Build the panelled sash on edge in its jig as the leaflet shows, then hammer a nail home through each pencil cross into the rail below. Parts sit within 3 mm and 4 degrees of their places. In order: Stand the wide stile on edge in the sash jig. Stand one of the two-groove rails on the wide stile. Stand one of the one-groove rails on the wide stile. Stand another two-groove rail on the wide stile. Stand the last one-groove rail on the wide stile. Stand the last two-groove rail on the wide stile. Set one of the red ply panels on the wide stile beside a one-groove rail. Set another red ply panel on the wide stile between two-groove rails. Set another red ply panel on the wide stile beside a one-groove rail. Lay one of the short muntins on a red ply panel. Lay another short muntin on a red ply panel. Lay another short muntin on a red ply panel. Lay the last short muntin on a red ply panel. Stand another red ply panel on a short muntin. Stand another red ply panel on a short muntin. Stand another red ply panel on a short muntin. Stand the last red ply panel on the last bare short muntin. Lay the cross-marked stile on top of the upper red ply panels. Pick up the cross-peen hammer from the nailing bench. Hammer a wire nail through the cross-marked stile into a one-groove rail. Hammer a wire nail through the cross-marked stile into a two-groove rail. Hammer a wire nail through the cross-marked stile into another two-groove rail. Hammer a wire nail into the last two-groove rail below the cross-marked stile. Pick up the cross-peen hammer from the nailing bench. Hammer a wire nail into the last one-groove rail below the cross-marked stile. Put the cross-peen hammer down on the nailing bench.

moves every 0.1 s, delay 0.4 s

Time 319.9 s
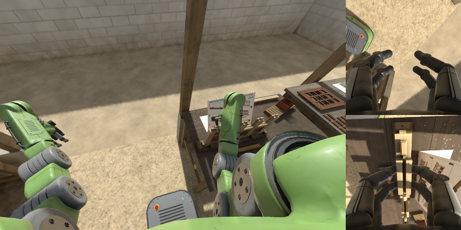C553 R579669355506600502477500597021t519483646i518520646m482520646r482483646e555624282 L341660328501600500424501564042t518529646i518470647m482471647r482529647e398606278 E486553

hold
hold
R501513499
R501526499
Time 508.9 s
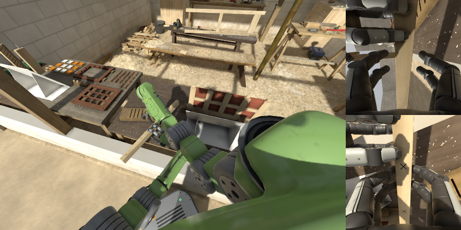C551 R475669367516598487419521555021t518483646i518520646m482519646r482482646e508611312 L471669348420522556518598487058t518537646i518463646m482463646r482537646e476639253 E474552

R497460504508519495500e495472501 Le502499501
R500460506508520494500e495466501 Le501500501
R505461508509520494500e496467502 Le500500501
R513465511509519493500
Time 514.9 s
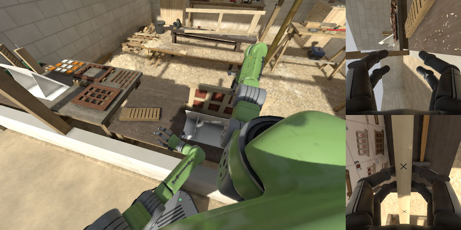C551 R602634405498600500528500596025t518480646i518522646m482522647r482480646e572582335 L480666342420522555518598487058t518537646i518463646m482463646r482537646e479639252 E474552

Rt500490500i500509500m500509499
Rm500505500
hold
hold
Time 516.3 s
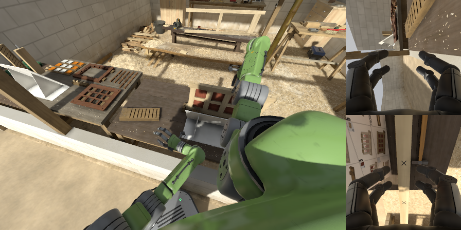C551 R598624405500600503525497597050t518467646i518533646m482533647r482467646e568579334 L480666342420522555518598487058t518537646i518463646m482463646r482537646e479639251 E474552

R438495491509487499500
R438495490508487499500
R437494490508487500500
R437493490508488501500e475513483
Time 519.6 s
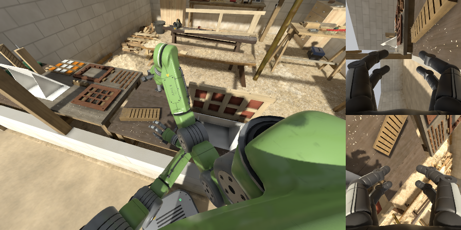C551 R478604390473582551452443566050t518467646i518533646m482533647r482467646e519605307 L469660356421517559519598497058t518537646i518463646m482463646r482537646e475638256 E474552

L440466538516508496500
L436462535517509496500
L433460529517510496500
L431458523518511497500
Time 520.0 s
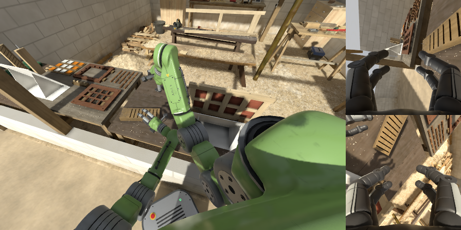C551 R478604390473582551452443566050t518467646i518533646m482533647r482467646e519605307 L449648373426508567523596514058t518537646i518463646m482463646r482537646e467638260 E474552

L431456515518512497500
L432455507517513497500
L434454498516513498500
L438455491515513499500
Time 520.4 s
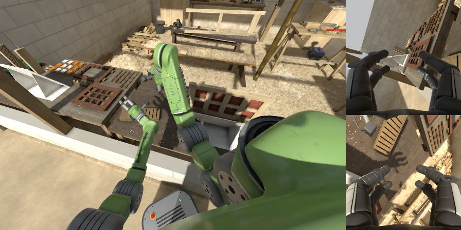C551 R478604390473582551452443566050t518467646i518533646m482533647r482467646e520605307 L423631386435495576531589533058t518537646i518463646m482463646r482537646e456638262 E474552

L443457483514514499500
L448459477512514500500
L454461472510513501500
L461465469508512502500e479487486
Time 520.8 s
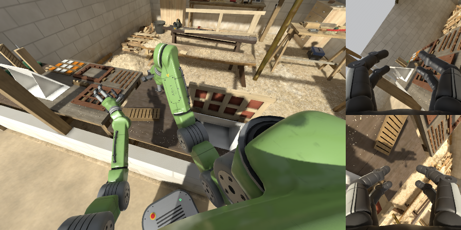C551 R478604390473582551452443566050t518467646i518533646m482533647r482467646e520605307 L396612387448479583541579546058t518537646i518463646m482463646r482537646e444638261 E474552

L467468466506511502500e481494486
L472472467504511503500
L478477469504510502500
L483484472503508502500
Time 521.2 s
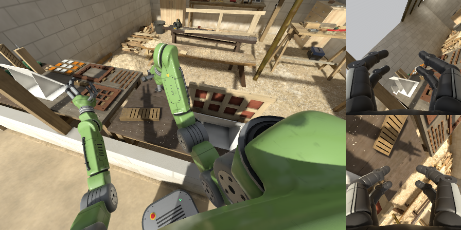C551 R478604390473582551452443566050t518467646i518533646m482533647r482467646e520605307 L378597378464466587549572548058t518537646i518463646m482463646r482537646e434634256 E474552

L487486476502506502500
L491489480501505502500
L494492485500504502500
L497496490
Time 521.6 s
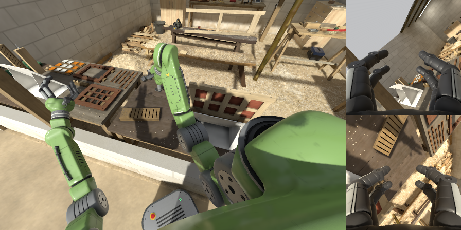C551 R478604390473582551452443566050t518467646i518533646m482533647r482467646e520605307 L368587365477462589554572545058t518537646i518463646m482463646r482537646e428634251 E474552

L499498495
hold
hold
hold
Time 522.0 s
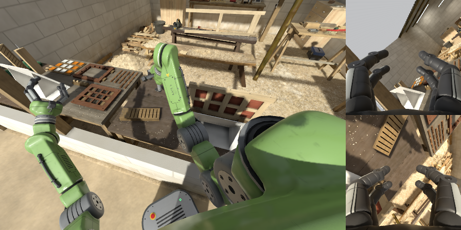C551 R478604390473582551452443566050t518467646i518533646m482533647r482467646e520605307 L365584359483461590554573542058t518537646i518463646m482463646r482537646e426633249 E474552

hold
hold
hold
L502500500
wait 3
E504500
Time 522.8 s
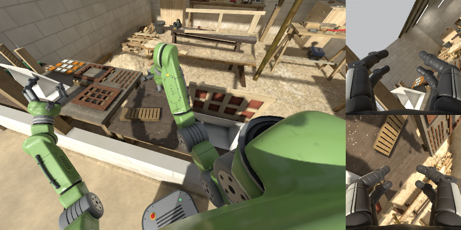C551 R478604390473582551452443566050t518467646i518533646m482533647r482467646e520605307 L365584359483461590554573542058t518537646i518463646m482463646r482537646e426633249 E474552

E524501
E554502
E586503
E604504
E601504
E577503
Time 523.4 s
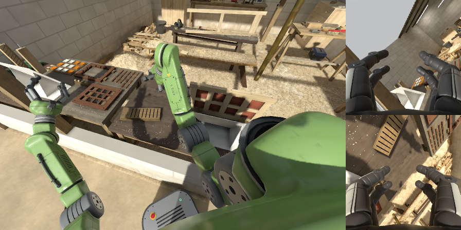C551 R485604391476582552455443568050t518467646i518533646m482533647r482467646e523605306 L371584365487461591556573540058t518537646i518463646m482463646r482537646e427633252 E477552

hold
hold
hold
hold
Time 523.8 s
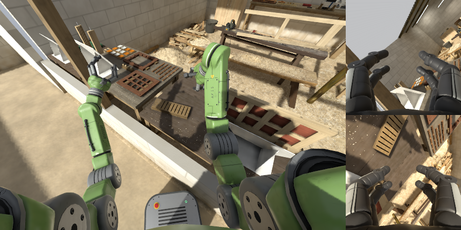C552 R540604387495582557481443580050t518467646i518533646m482533647r482467646e547605294 L424583402519461590566573518058t518537646i518463646m482463646r482537646e438633277 E497552

hold
hold
hold
B499500501
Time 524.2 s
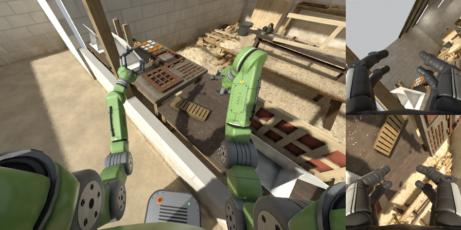C553 R564604379504582557494443582050t518467646i518533646m482533647r482467646e556605286 L452583412533461586568573507058t518537646i518463646m482463646r482537646e446633286 E506553

B497501504
B493502509
B489503515
B484503520
B480504525
B477505529
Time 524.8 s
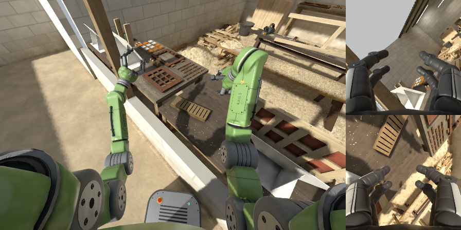C553 R564604379504582557494443582050t518467646i518533646m482533647r482467646e555605286 L452583411533461586568573507058t518537646i518463646m482463646r482537646e445633285 E506553

B473506535
B469506539
B465507544
B462508548
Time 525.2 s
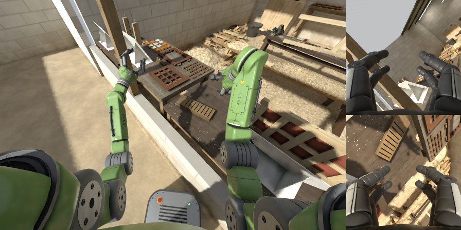C553 R564604379504582557494443582050t518467646i518533646m482533647r482467646e555605285 L452583411533461586568573507058t518537646i518463646m482463646r482537646e444633284 E506553

B459508553
B456508557
B452509561
B449510565
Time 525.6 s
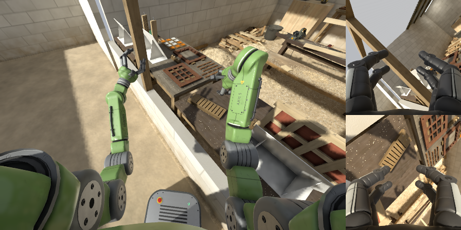C553 R564604379504582557494443582050t518467646i518533646m482533647r482467646e554605285 L452583411533461586568573507058t518537646i518463646m482463646r482537646e444633283 E506553

B447510568
B444510572
B441510574
B438510578
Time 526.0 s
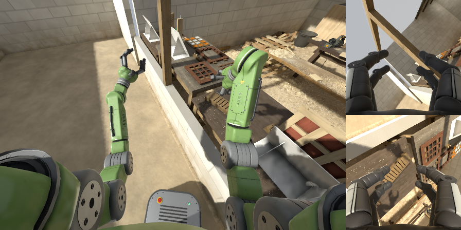C553 R564604379504582557494443582050t518467646i518533646m482533647r482467646e554605284 L452583411533461586568573507058t518537646i518463646m482463646r482537646e443633282 E506553

B437510580
B435511583
B434511585
B432511587
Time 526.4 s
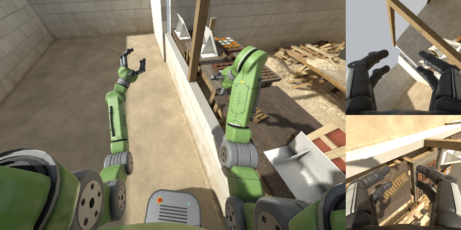C553 R564604379504582557494443582050t518467646i518533646m482533647r482467646e554605284 L452584411533461586568573507058t518537646i518463646m482463646r482537646e443633281 E506553

B430511589
B429512590
B428511591
B428511591
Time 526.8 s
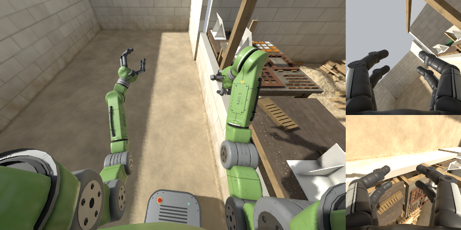C553 R564604379504582557494443582050t518467646i518533646m482533647r482467646e553605284 L452583411533461586568573507058t518537646i518463646m482463646r482537646e443633280 E506553

B428511591
B428512591
B428512592
B429511591
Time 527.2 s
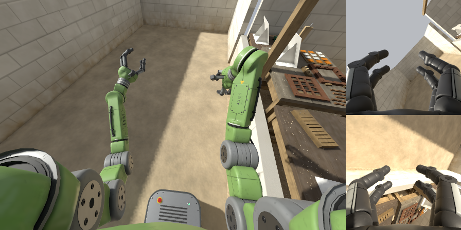C553 R564604379504582557494443582050t518467646i518533646m482533647r482467646e554605284 L452583411533461586568573507058t518537646i518463646m482463646r482537646e443633280 E506553

B428511591
B429511589
B431511588
B432511587
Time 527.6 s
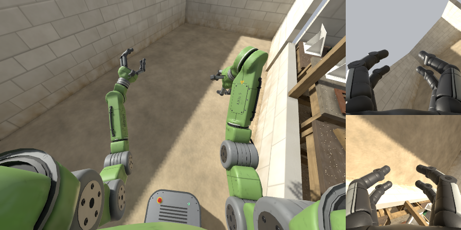C553 R564604379504582557494443582050t518467646i518533646m482533647r482467646e553605284 L452583411533461586568573507058t518537646i518463646m482463646r482537646e443633280 E506553

B434511585
B435511583
B437511581
B438511578
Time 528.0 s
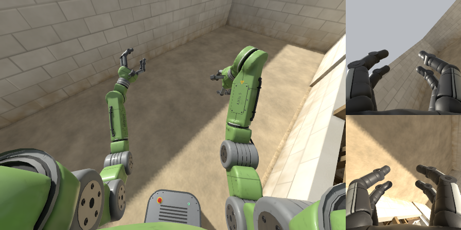C553 R564604379504582557494443582050t518467646i518533646m482533647r482467646e557605286 L452583411533461586568573507058t518537646i518463646m482463646r482537646e446633286 E506553

B441510575
B444510571
B447510568
B450509564
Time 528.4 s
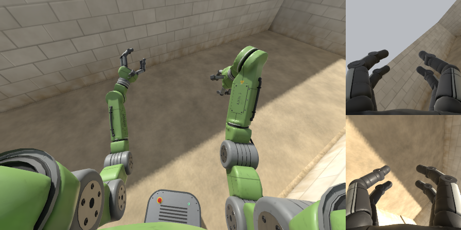C553 R564604379504582557494443582050t518467646i518533646m482533647r482467646e554605285 L452583412533461586568573507058t518537646i518463646m482463646r482537646e443633281 E506553

B452509561
B455508557
B459508553
B462507549
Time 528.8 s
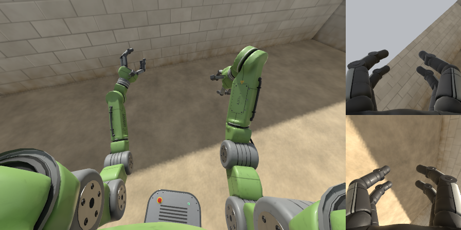C553 R564604379504582557494443582050t518467646i518533646m482533647r482467646e554605285 L452583412533461586568573507058t518537646i518463646m482463646r482537646e444633283 E506553

B466507544
B469507539
B473506534
B477505529
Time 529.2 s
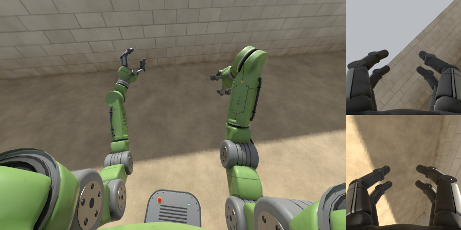C552 R564604379504582557494443582050t518467646i518533646m482533647r482467646e555605286 L452583412533461586568573507058t518537646i518463646m482463646r482537646e444633284 E506553

B481504525
B485504520
B489503514
B493502509
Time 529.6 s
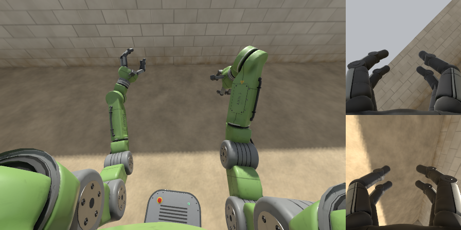C553 R564604379504582557494443582050t518467646i518533646m482533647r482467646e556605286 L452583412533461586568573507058t518537646i518463646m482463646r482537646e445633285 E506553

hold
B497500501
B495499500
B491499501
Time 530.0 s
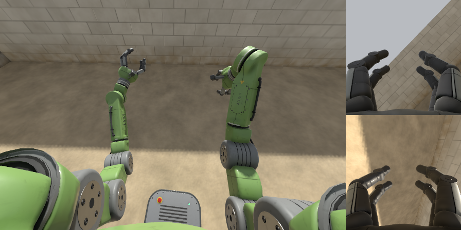C553 R564604379504582557494443582050t518467646i518533646m482533647r482467646e556605287 L452583412533461586568573507058t518537646i518463646m482463646r482537646e446633286 E506553

B487499501
B483499500
B479499500
B475499501
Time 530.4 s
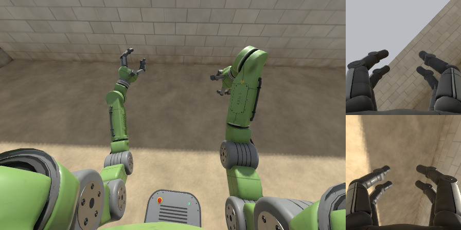C553 R564604379504582557494443582050t518467646i518533646m482533647r482467646e556605285 L452584411533461586568573507058t518537646i518463646m482463646r482537646e446633285 E506553

B471498501
L499500498 B468498501
B465498501
B461498502
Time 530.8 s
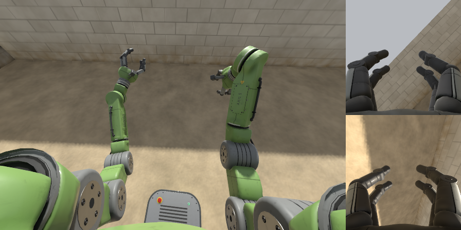C553 R564604379504582557494443582050t518467646i518533646m482533647r482467646e556605285 L452583411533461586568573507058t518537646i518463646m482463646r482537646e446633284 E506553

B457497502
B454497502
B451497501
B447497502
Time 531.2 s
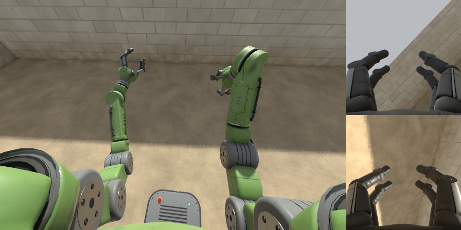C552 R564603379504582558494443582050t518467646i518533646m482533647r482467646e556605286 L452583412533461586568573508058t518537646i518463646m482463646r482537646e446633285 E506553

B444496502
B441496502
B439496502
B436496503
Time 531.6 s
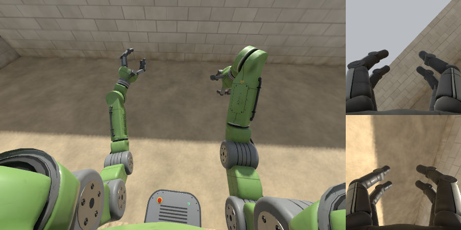C552 R564604379504582557494443582050t518467646i518533646m482533647r482467646e556605285 L452583412533461586568573507058t518537646i518463646m482463646r482537646e446633284 E506553

B434496503
B432496502
B430496502
B428495503
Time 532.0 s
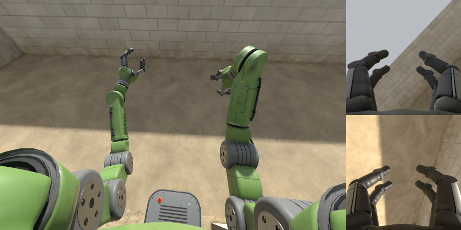C552 R564604379504582558494443582050t518467646i518533646m482533647r482467646e556605284 L452583412533461586568573507058t518537646i518463646m482463646r482537646e446633284 E506553

B426495503
B424495503
B423495502
B422495503
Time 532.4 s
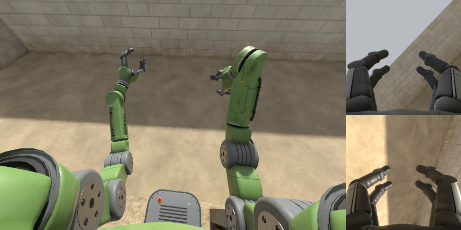C553 R564604379504582557494443582050t518467646i518533646m482533647r482467646e556604283 L452583412533461586568573507058t518537646i518463646m482463646r482537646e445633282 E506553

B421495503
B420495503
B420495503
B420495503
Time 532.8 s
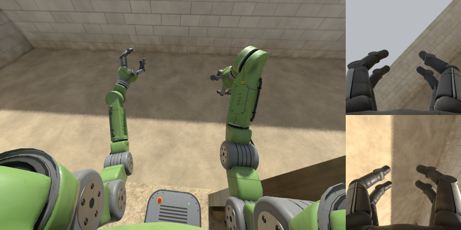C553 R564603378504582558494443582050t518467646i518533646m482533647r482467646e556604281 L452583411533461586568573507058t518537646i518463646m482463646r482537646e446633281 E506553

B420495503
B419495503
B419495503
B420495503
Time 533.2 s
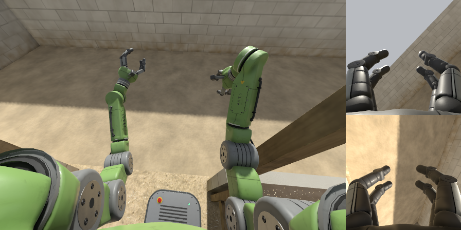C553 R564604378504582557494443582050t518467646i518533646m482533647r482467646e556604281 L452583411533461586568573507058t518537646i518463646m482463646r482537646e446633281 E506553

B420495502
B422495502
B422495503
B424495503
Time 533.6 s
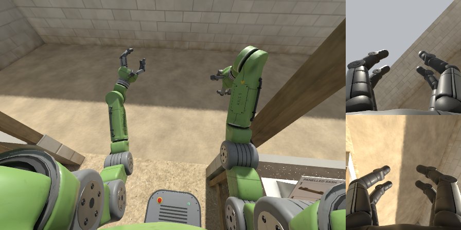C553 R564604378504582557494443582050t518467646i518533646m482533647r482467646e556604281 L452583411533461586568573507058t518537646i518463646m482463646r482537646e446633281 E506553

B425495503
B427496503
B429496503
B430496502
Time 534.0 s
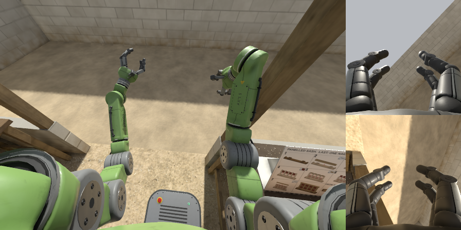C553 R564604378504582557494443582050t518467646i518533646m482533647r482467646e556604282 L452583411533461586568573507058t518537646i518463646m482463646r482537646e446633282 E506553

B433495502
B435496502
B437496502
B440496502
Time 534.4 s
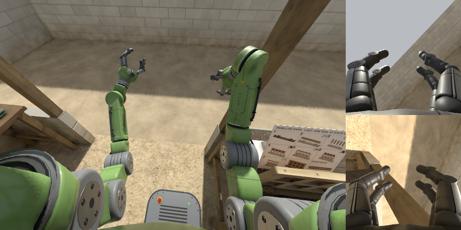C553 R564604378504582557494443582050t518467646i518533646m482533647r482467646e556604282 L452583411533461586568573507058t518537646i518463646m482463646r482537646e446633282 E506553

B443496503
B446497502
B449497502
B452497502
